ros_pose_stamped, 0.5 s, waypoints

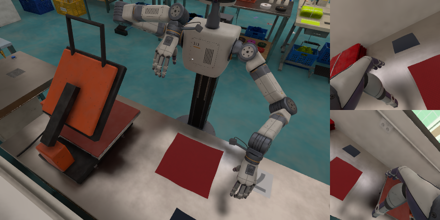R 449 -55 1235, 0 0 -100, 100 0 0, 96, tips 15 -12 123, 21 106 124, 4 106 125, -13 107 122, -28 104 102. L 627 394 888, 1 -14 -99, -98 -21 3, 96, tips 15 12 123, 21 -106 124, 4 -106 125, -13 -107 122, -28 -104 102. Base. Camera 1075 270 1712, -60 -32 -73, -49 87 2
right_pose: {position: {x: 0.4485, y: -0.0547, z: 1.2347}, orientation: {x: 0.707, y: 0.707, z: 0.000, w: 0.000}}
right_gripper: {position: 0.0960}
right_thumb: {thumb_x: 0.0149, thumb_y: -0.0120, thumb_z: 0.1231}
right_index: {index_x: 0.0211, index_y: 0.1056, index_z: 0.1242}
right_middle: {middle_x: 0.0039, middle_y: 0.1063, middle_z: 0.1253}
right_ring: {ring_x: -0.0125, ring_y: 0.1067, ring_z: 0.1216}
right_little: {little_x: -0.0281, little_y: 0.1044, little_z: 0.1022}
left_pose: {position: {x: 0.6272, y: 0.3944, z: 0.8881}, orientation: {x: 0.777, y: -0.625, z: 0.048, w: 0.055}}
left_gripper: {position: 0.0960}
left_thumb: {thumb_x: 0.0150, thumb_y: 0.0120, thumb_z: 0.1231}
left_index: {index_x: 0.0211, index_y: -0.1057, index_z: 0.1242}
left_middle: {middle_x: 0.0040, middle_y: -0.1062, middle_z: 0.1253}
left_ring: {ring_x: -0.0126, ring_y: -0.1069, ring_z: 0.1215}
left_little: {little_x: -0.0282, little_y: -0.1044, little_z: 0.1022}
base: {forward: 0.0000, left: 0.0000, turn_left: 0.000}

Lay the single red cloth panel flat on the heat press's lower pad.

right_pose: {position: {x: 0.4481, y: -0.0548, z: 1.2346}, orientation: {x: 0.707, y: 0.707, z: 0.000, w: 0.000}}
left_pose: {position: {x: 0.6711, y: 0.2979, z: 0.8434}, orientation: {x: 0.724, y: -0.690, z: 0.000, w: -0.001}}
base: {forward: 0.0000, left: -0.0001, turn_left: 0.000}
